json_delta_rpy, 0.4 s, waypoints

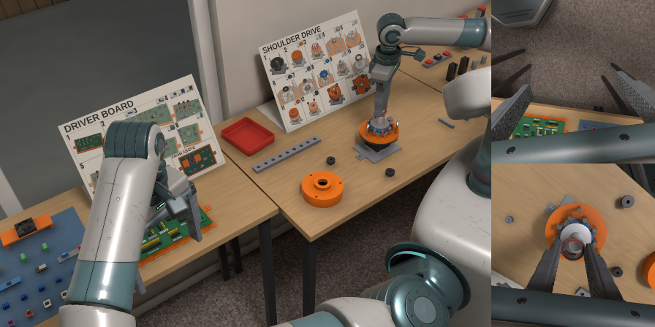R 473 -501 153, 1 -1 -100, -17 99 -1, 36. L 446 364 358, 0 0 -100, 0 100 0, 128. Base. Camera -40 654 1046, 51 -54 -66, -77 -63 -8

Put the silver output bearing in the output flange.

{"right": {"position": {"x": -4.3, "y": 2.5, "z": -3.8}, "rotation": {"roll": 0.2, "pitch": 0.3, "yaw": 0.1}, "grip": 0.20}, "left": {"position": {"x": 0.3, "y": -0.2, "z": -0.1}}}
